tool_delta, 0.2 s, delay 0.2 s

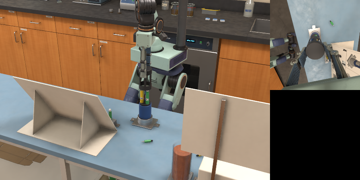R 43 613 1319, 0 100 0, -29 0 -96, 56. Camera 1691, 0 48 88, 100 1 0

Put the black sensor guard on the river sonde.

R500500511500500500490
